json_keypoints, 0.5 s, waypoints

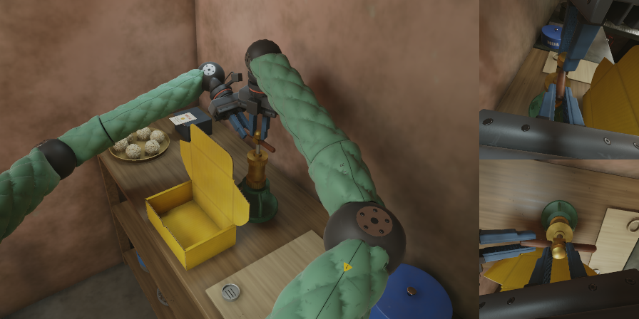R 884 199 272, 0 0 -100, 14 -99 0, 24. L 897 254 243, -17 -85 -50, -98 19 0, 13. Base. Camera 208 -313 804, 61 52 -59, 66 -75 3
{"right": {"points": [883.9, 199.2, 392.2, 880.7, 221.3, 272.2, 887.0, 177.3, 272.2]}, "left": {"points": [917.0, 355.7, 302.9, 880.7, 256.8, 243.2, 912.7, 250.5, 243.2]}, "base": [0.0, 0.0, 0.000]}

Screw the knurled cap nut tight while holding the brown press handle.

{"right": {"points": [884.7, 197.7, 392.7, 892.4, 204.0, 272.7, 876.5, 191.8, 272.7]}, "left": {"points": [917.1, 358.0, 304.4, 886.6, 258.7, 243.4, 906.4, 254.7, 243.4]}, "base": [0.2, 0.0, 0.000]}
